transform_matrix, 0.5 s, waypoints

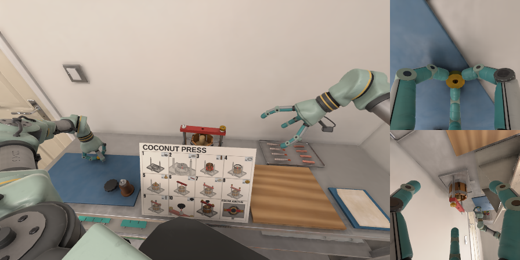R 629 -63 284, 0 56 -83, -86 42 28, 130, tips 0 -73 147, 63 36 147, -63 36 147. L 326 725 13, 0 0 -100, 95 32 0, 25, tips 0 21 132, 17 -10 132, -18 -10 132. Base. Head 26 40. Camera 103 40 640, 69 33 -65, 44 -90 0
right matrix: -0.503 -0.864 -0.002 0.629 -0.718 0.416 0.559 -0.063 -0.482 0.282 -0.829 0.284; gripper: 0.130; thumb: 0.000 -0.073 0.147; index: 0.063 0.036 0.147; middle: -0.063 0.036 0.147
left matrix: -0.320 0.947 0.000 0.326 0.947 0.320 -0.001 0.725 -0.001 -0.001 -1.000 0.013; gripper: 0.025; thumb: 0.000 0.021 0.132; index: 0.017 -0.010 0.132; middle: -0.018 -0.010 0.132
base: 0.000 0.000 0.000
head: 0.451 0.700

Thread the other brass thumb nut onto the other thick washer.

right matrix: -0.503 -0.864 -0.002 0.629 -0.717 0.416 0.559 -0.063 -0.482 0.282 -0.829 0.284; gripper: 0.129; thumb: 0.000 -0.073 0.146; middle: -0.063 0.037 0.147
left matrix: -0.545 0.839 -0.001 0.351 0.839 0.545 -0.004 0.688 -0.002 -0.003 -1.000 0.060; gripper: 0.010; thumb: 0.000 0.016 0.130; index: 0.008 -0.005 0.127; middle: -0.009 -0.005 0.127
